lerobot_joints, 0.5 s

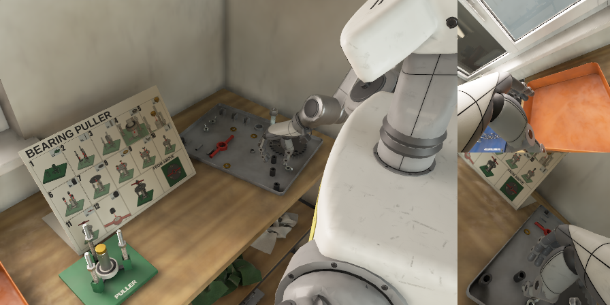R joints 51 107 -121 121 -42 -27 140, 351 -499 69, 0 0 -100, 100 -8 0, 36, tips 14 25 134, 26 77 136, 7 76 135, -11 43 71. L joints 35 62 -12 126 53 -100 51, 596 374 342, 0 0 -100, -99 -11 0, 104, tips 9 10 133, 25 -112 135, 6 -113 135, -11 -113 131. Torso joints 781. Base. Camera 88 408 854, 33 -70 -63, -91 -42 0
{"right_j1.pos": 50.7, "right_j2.pos": 106.6, "right_j3.pos": -120.6, "right_j4.pos": 121.3, "right_j5.pos": -42.1, "right_j6.pos": -26.6, "right_j7.pos": 139.7, "right_grip.pos": 35, "right_thumb_x.pos": 14.3, "right_thumb_y.pos": 24.6, "right_thumb_z.pos": 134.1, "right_index_x.pos": 25.9, "right_index_y.pos": 76.8, "right_index_z.pos": 135.7, "right_middle_x.pos": 7.2, "right_middle_y.pos": 76.4, "right_middle_z.pos": 135.4, "right_ring_x.pos": -10.7, "right_ring_y.pos": 43.2, "right_ring_z.pos": 71.0, "left_j1.pos": 34.7, "left_j2.pos": 62.3, "left_j3.pos": -12.2, "left_j4.pos": 126.5, "left_j5.pos": 53.3, "left_j6.pos": -99.6, "left_j7.pos": 51.1, "left_grip.pos": 100, "left_thumb_x.pos": 8.8, "left_thumb_y.pos": 9.9, "left_thumb_z.pos": 133.1, "left_index_x.pos": 24.9, "left_index_y.pos": -112.5, "left_index_z.pos": 134.9, "left_middle_x.pos": 6.5, "left_middle_y.pos": -112.6, "left_middle_z.pos": 135.3, "left_ring_x.pos": -11.4, "left_ring_y.pos": -113.3, "left_ring_z.pos": 131.3, "t1.pos": 781.5, "forward.pos": 0.0, "left.pos": 0.0, "turn_left.pos": 0.0}

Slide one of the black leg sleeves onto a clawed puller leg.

{"right_j1.pos": 49.6, "right_j2.pos": 104.1, "right_j3.pos": -120.4, "right_j4.pos": 119.6, "right_j5.pos": -43.0, "right_j6.pos": -27.8, "right_j7.pos": 141.4, "right_grip.pos": 29, "right_thumb_x.pos": 14.3, "right_thumb_y.pos": 28.1, "right_thumb_z.pos": 133.6, "right_index_x.pos": 25.9, "right_index_y.pos": 73.8, "right_index_z.pos": 135.7, "right_middle_x.pos": 7.2, "right_middle_y.pos": 74.0, "right_middle_z.pos": 134.9, "right_ring_x.pos": -10.7, "right_ring_y.pos": 43.2, "right_ring_z.pos": 71.1, "left_j1.pos": 34.7, "left_j2.pos": 62.3, "left_j3.pos": -12.2, "left_j4.pos": 126.4, "left_j5.pos": 53.3, "left_j6.pos": -99.6, "left_j7.pos": 51.1, "left_grip.pos": 100, "left_thumb_x.pos": 8.8, "left_thumb_y.pos": 9.9, "left_thumb_z.pos": 133.1, "left_index_x.pos": 24.9, "left_index_y.pos": -112.4, "left_index_z.pos": 134.9, "left_middle_x.pos": 6.5, "left_middle_y.pos": -112.6, "left_middle_z.pos": 135.3, "left_ring_x.pos": -11.4, "left_ring_y.pos": -113.3, "left_ring_z.pos": 131.3, "t1.pos": 781.4, "forward.pos": 0.1, "left.pos": -0.2, "turn_left.pos": 0.0}
